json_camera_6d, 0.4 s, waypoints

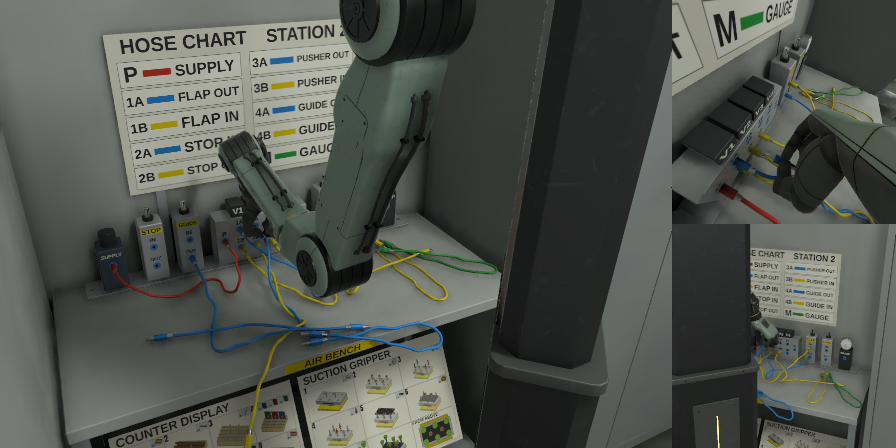R -170 32 1317, -37 76 53, 85 4 53, 0, tips 22 45 128, 24 69 131, 8 54 75, -13 51 67. Base. Camera 733, 0 -89 -46
{"arm": {"position": [-0.170, 0.032, 1.317], "rotation": [-0.385, -0.646, 0.660, 0.847, 0.037, 0.530], "gripper": 0.000, "thumb": [0.022, 0.045, 0.128], "index": [0.024, 0.069, 0.131], "middle": [0.008, 0.054, 0.075], "ring": [-0.013, 0.051, 0.067]}, "base": [0.000, 0.000, 0.000]}

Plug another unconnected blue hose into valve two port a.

{"arm": {"position": [-0.171, 0.034, 1.343], "rotation": [-0.350, -0.652, 0.673, 0.865, 0.052, 0.500], "gripper": 0.000, "thumb": [0.026, 0.070, 0.111], "index": [0.030, 0.043, 0.113], "middle": [0.008, 0.052, 0.077], "ring": [-0.013, 0.051, 0.067]}, "base": [0.000, 0.000, 0.000]}
